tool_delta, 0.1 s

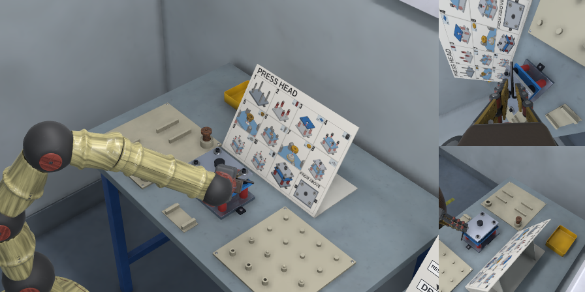R 20 1325 1403, 16 60 78, -22 79 -57, 17. Base. Camera 1470, -1 65 76, 100 1 0

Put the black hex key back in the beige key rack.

R501502500514500500483 B500500500
